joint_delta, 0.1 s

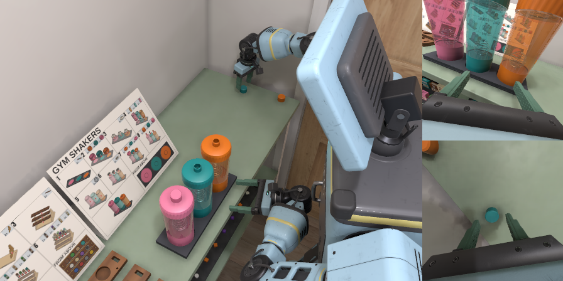R joints 87 72 -107 47 -73 62 6, 389 -727 45, 7 -5 -100, 55 84 0, 56. L joints 47 -9 -107 91 -36 -106 -83, 321 -130 56, 97 -4 -22, -4 -100 0, 96. Torso joints 516. Base. Camera 251 588 1106, 14 -66 -74, -98 -21 0

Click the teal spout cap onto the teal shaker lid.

R477489502484515485491500 B500500500
